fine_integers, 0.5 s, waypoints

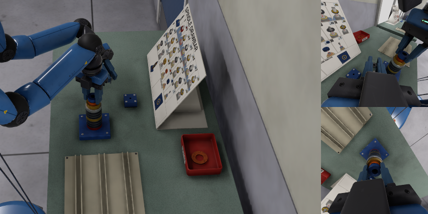R 450 159 1019, 0 -1 -100, -85 53 0, 35. L 517 259 1020, 43 -83 -34, -89 -46 0, 14. Base. Camera 451 -1014 2175, 14 69 -71, 99 -13 6
44957,15884,101946,15300,-27428,85,3468,51726,25892,101967,18581,-11287,13054,1444,0,0,0

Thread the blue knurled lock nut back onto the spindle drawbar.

45079,15955,102019,15396,-27378,81,4668,51747,25921,101953,18579,-11283,13054,42,3,6,-1
